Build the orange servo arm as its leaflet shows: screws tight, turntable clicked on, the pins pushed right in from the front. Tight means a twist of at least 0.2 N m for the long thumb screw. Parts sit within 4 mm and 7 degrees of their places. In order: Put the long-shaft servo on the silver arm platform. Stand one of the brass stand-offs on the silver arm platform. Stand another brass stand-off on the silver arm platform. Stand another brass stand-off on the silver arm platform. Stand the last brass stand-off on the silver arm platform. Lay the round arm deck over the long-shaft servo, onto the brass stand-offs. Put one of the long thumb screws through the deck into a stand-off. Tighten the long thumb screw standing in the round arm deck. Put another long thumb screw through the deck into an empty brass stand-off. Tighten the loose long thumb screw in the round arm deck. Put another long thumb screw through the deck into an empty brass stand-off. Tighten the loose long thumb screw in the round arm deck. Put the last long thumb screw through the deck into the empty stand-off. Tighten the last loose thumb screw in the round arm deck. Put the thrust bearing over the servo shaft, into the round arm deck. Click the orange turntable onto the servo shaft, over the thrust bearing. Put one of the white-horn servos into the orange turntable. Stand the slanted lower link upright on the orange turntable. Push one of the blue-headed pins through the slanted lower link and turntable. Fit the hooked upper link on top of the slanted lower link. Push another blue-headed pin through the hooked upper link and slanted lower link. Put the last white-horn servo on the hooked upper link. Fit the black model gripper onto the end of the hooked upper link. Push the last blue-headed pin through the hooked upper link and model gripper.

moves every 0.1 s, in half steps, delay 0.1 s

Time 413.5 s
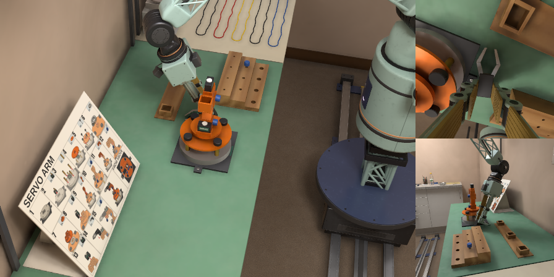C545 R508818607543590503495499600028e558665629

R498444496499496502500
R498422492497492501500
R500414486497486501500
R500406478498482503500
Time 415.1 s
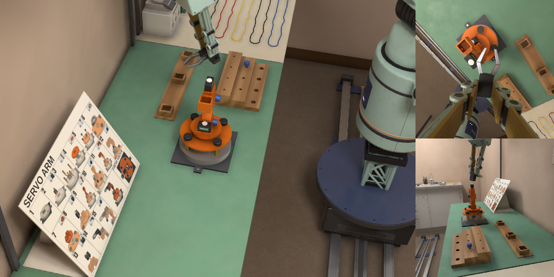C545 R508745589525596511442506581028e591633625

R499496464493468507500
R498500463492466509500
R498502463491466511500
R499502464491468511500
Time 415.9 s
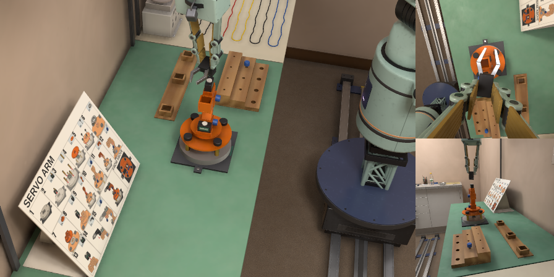C545 R507746573508599509409504542028e600629619

R501508465489470510500
R500524471490474508500
R499540476494480506500
R498550484495488504500
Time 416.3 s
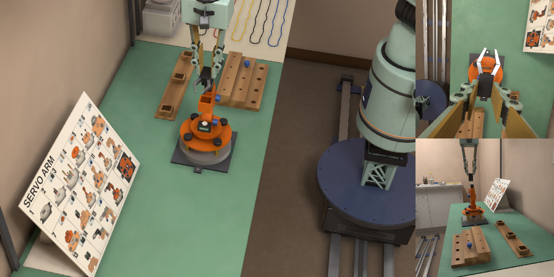C545 R507751566502600504403501523028e602628618

R500548493498494503500
R501536498
R503522499
R502510501
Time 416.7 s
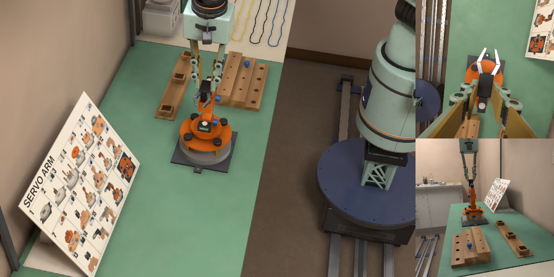C545 R507759565500600503402500520028e601629617

hold
hold
R497502501498500499500
R497506501
R497510501
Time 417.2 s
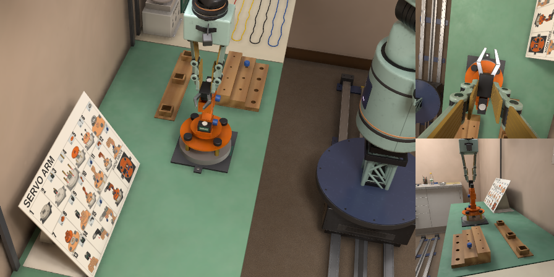C545 R507760565500600503402500520028e601629617

R500514500
R500518500
R500522500
R500524500
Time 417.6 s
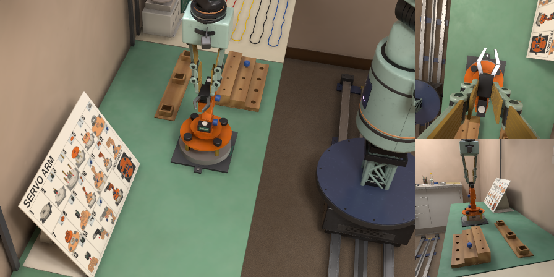C545 R507763565501600503402500520028e599630616

R500526500
R500522500
R502514501
R502506501
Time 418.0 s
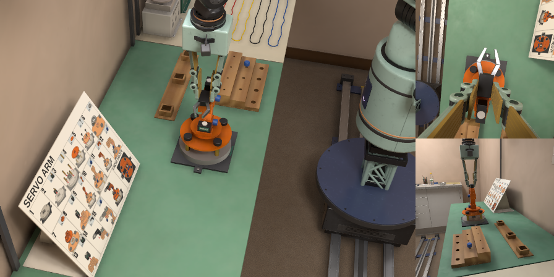C545 R507769565501600503402500520028e598632616

hold
hold
R500500500500500500515
R500500500500500500513
hold
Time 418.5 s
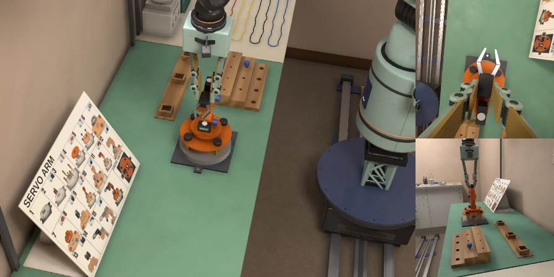C545 R507769566500600503402500520030e598631616

hold
hold
hold
R500496500
R500488500
